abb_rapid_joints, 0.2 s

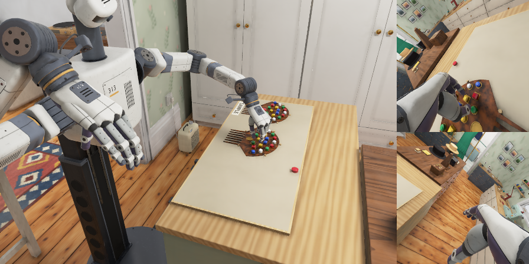R joints 121 83 -70 113 -85 103 -149, 399 -400 443, 0 0 -100, 100 0 0, 96, tips 15 -12 123, 21 106 124, 4 106 125, -13 107 122, -28 104 102. L joints 44 71 -55 104 79 -48 -7, 528 328 58, 0 0 -100, -82 58 0, 14, tips 15 -26 124, 15 -67 125, 7 -44 65, -10 -41 58, -22 -41 53. Torso joints 723. Base. Camera 738 -768 759, -34 78 -52, 92 38 -4
T_ROB_R: MoveAbsJ [120.7,82.6,-69.7,113.4,-85.1,103.3,-148.6], vmax, fine, tool0;
T_ROB_R: g_MoveTo 96.0;
T_ROB_R: Set_thumb [15.0,-12.0,123.1];
T_ROB_R: Set_index [21.1,105.6,124.2];
T_ROB_R: Set_middle [3.9,106.3,125.3];
T_ROB_R: Set_ring [-12.5,106.7,121.6];
T_ROB_R: Set_little [-28.1,104.4,102.2];
T_ROB_L: MoveAbsJ [43.9,70.8,-55.0,104.1,78.8,-47.8,-7.4], vmax, fine, tool0;
T_ROB_L: g_MoveTo 14.3;
T_ROB_L: Set_thumb [14.9,-26.1,123.9];
T_ROB_L: Set_index [15.0,-66.7,124.9];
T_ROB_L: Set_middle [6.9,-44.1,65.1];
T_ROB_L: Set_ring [-10.3,-41.3,58.1];
T_ROB_L: Set_little [-21.9,-40.6,52.9];
Set_torso [722.9];
Set_base [0.0,0.0,0.0];

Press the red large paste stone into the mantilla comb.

T_ROB_R: MoveAbsJ [120.8,82.6,-69.6,113.3,-85.0,103.4,-148.7], vmax, fine, tool0;
T_ROB_L: MoveAbsJ [50.4,62.3,-57.5,97.9,75.7,-52.1,-5.6], vmax, fine, tool0;
T_ROB_L: g_MoveTo 18.1;
T_ROB_L: Set_thumb [14.9,-23.5,123.8];
T_ROB_L: Set_index [14.7,-69.2,124.9];
T_ROB_L: Set_middle [5.9,-43.7,71.2];
T_ROB_L: Set_ring [-10.3,-40.2,64.1];
T_ROB_L: Set_little [-20.9,-39.6,57.9];
Set_torso [722.1];
Set_base [0.0,-0.1,0.0];
